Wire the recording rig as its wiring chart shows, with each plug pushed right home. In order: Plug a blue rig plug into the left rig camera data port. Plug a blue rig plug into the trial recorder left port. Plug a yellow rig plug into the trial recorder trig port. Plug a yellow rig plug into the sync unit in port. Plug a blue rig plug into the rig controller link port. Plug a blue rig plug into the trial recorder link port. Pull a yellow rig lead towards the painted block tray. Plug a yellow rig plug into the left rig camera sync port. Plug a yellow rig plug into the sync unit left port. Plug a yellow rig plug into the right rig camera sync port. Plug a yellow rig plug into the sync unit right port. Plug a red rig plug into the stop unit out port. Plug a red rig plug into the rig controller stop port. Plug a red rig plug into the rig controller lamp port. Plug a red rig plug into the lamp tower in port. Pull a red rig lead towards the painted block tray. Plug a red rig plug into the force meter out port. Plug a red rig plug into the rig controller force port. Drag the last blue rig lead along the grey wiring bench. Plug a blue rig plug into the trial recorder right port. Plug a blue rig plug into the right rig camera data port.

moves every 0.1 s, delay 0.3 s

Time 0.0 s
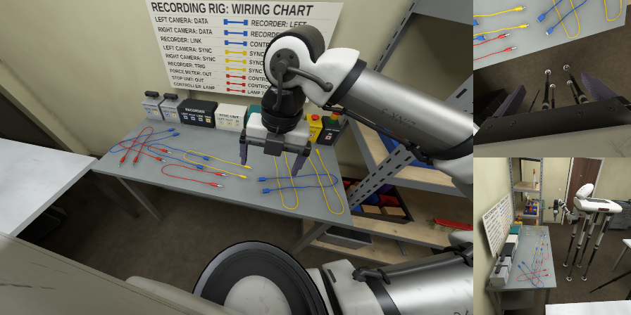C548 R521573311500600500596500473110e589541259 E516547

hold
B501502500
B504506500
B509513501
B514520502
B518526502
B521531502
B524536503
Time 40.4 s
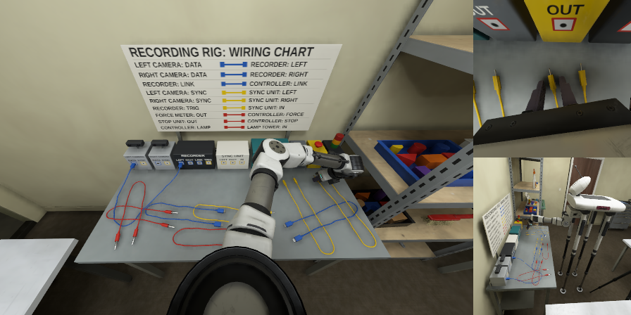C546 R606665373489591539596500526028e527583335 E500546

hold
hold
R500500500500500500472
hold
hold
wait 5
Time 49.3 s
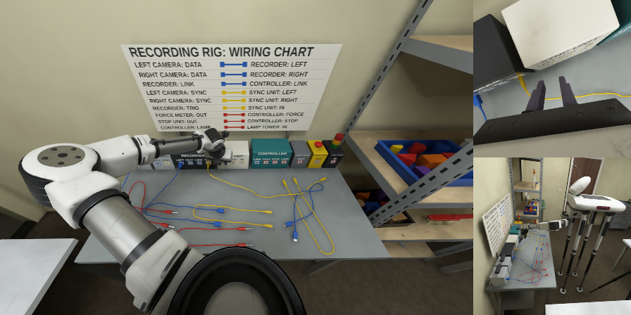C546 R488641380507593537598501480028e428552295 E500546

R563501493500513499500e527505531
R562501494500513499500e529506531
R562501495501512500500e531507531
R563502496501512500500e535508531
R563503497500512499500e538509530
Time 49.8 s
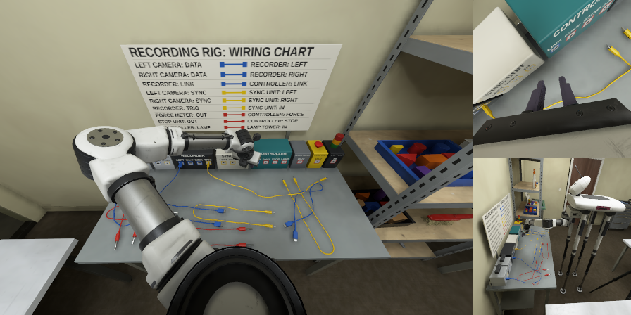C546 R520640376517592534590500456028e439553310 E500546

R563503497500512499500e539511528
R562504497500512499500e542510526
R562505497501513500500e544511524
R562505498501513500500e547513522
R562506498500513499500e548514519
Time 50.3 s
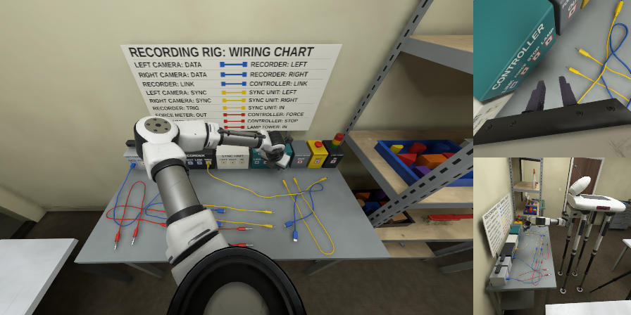C546 R552642374524592530578500438028e457558325 E500546

R562507498500514499500e548517516
R560508499501515499500e548518513
R558509499501515499500e545517509
R552511500500514499500e543518506
R545512501500513499500e538517503
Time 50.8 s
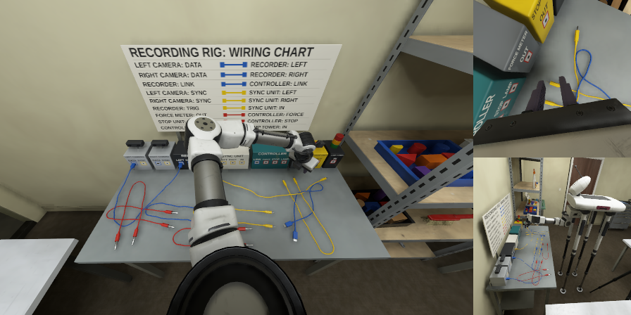C546 R583645373531592524561500421028e481565336 E500546

R537512501500510499500
R529512501501507500500
R520512501501504500500
R512512501
R505509501
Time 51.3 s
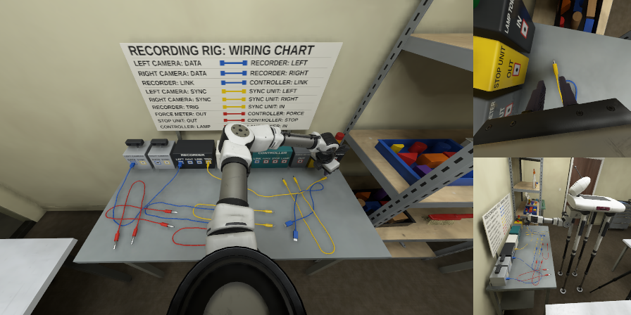C546 R609649372537592516541499409028e503572339 E500546

hold
hold
hold
R500500500
hold
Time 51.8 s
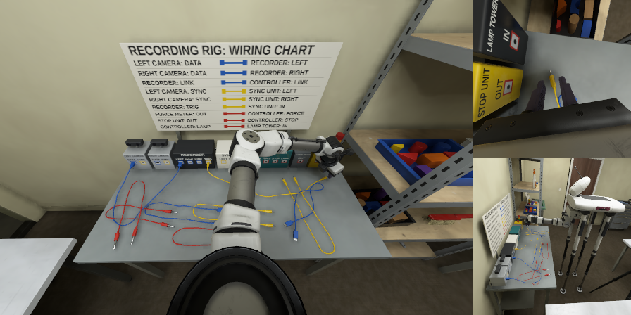C546 R615654373537591515538500407028e509577339 E500546

hold
R500508501
R499516502
R499520501500499500500
R500519500
R500515500
R500512500
hold
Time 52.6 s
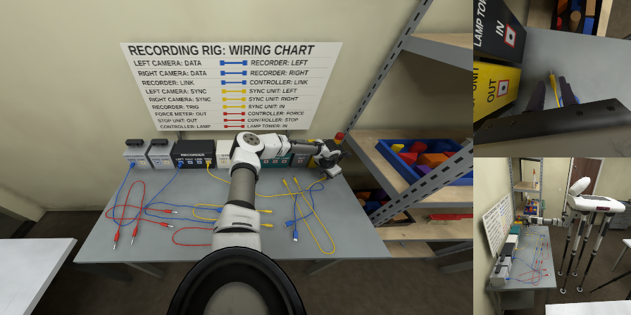C546 R614659373537592516538500408028e509580338 E500546

R500502500
hold
hold
hold
R500500500500500500472
hold
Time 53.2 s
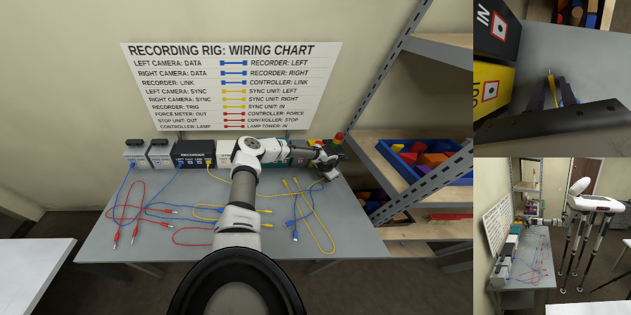C546 R615664373537591516539500408028e510583338 E500546

hold
hold
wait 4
R499495500e498493500
R497486500
R490477500500498500500
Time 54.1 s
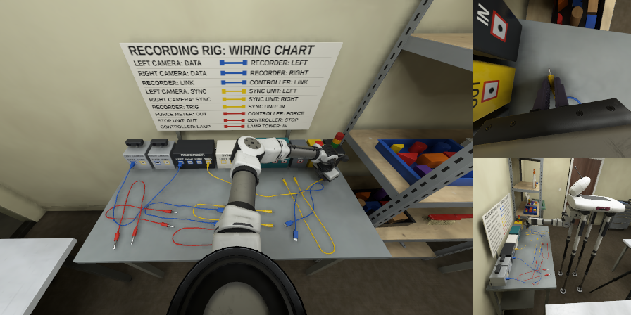C546 R615664373537591516539500408010e510583338 E500546

R480471498499494500500
R467469498499489500500
R455471499500484500500e459467498
R446477499500480500500e455468495
R441483499500480500500e454473492
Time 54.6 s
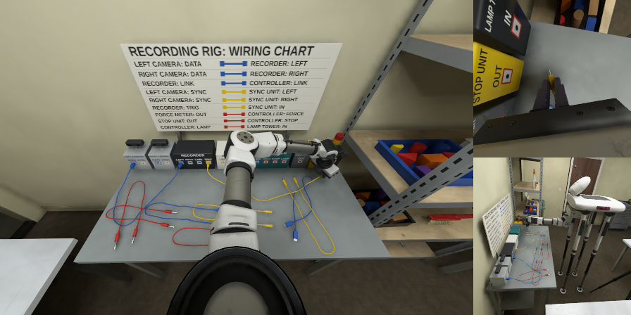C546 R609655373537591518544500410010e505578339 E500546

R439487498499481500500e453478489
R437491499499481500500e453481486
R437493499499482501500e453483483
R436496500500483501500e455487481
R436498500500483501500e457489479
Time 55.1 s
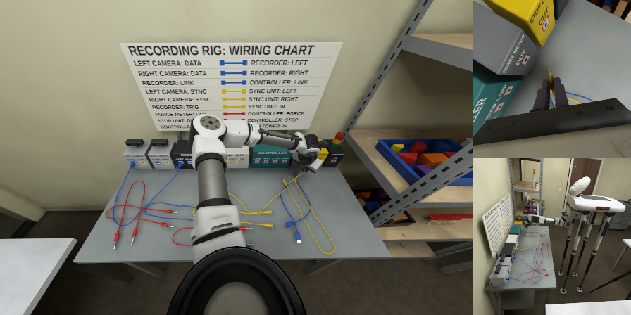C546 R580644372529591529571500429010e482563336 E500546

R436500500500482500500e458491477
R436502500500482500500e460492475
R436504501500482500500e463494474
R438507503500481500500e467497475
R441508504500480500500e472499477
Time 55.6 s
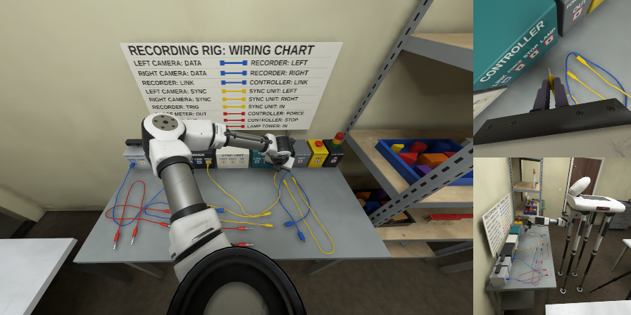C546 R548642372519591536589500455010e459556326 E500546

R446510506500481501500e477502481
R454511507499482501500e483504486
R464512510500485500500e488507491
R473513513500490500500e495508497
R482511515500494500500
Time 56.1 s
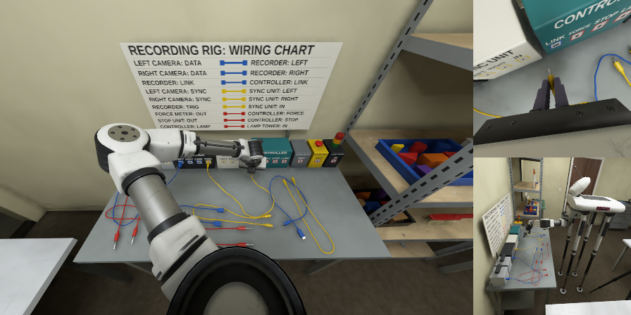C546 R518646374505591541599500487010e442555313 E500546

R491508513
R497505509
hold
hold
hold
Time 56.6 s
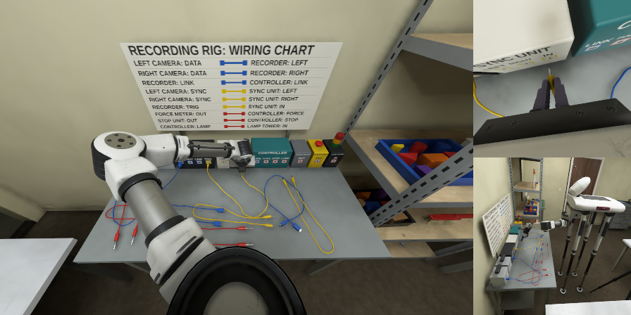C546 R508652380500591540600500500010e439559311 E500546

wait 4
R502500502499500500500
R504500504498500500500
R505499505
R504499505498500500500
R502500505
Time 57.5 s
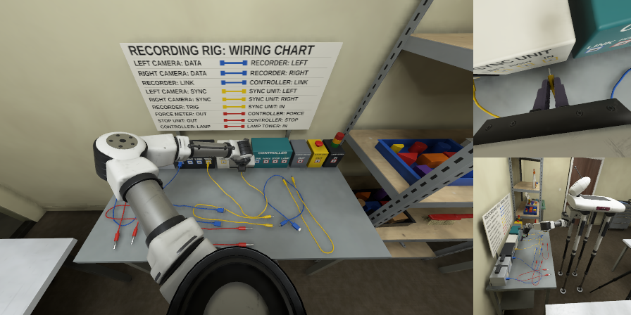C546 R508652381500592540600500500010e440559312 E500546

R500500505
R500500505
R500499505
R500500506
R500500508
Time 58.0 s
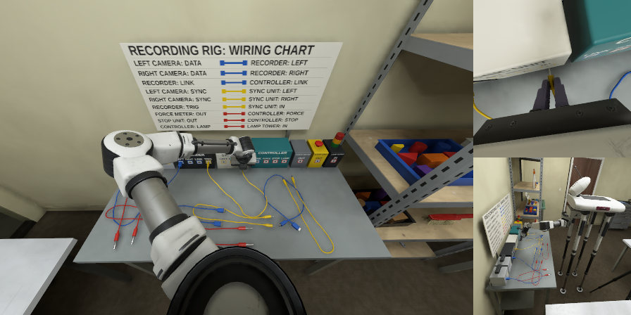C546 R509652383500593538600500500010e442560314 E500546

R501500510
R501501513
R501501511e503501503
R500501511e505500504
R501501511
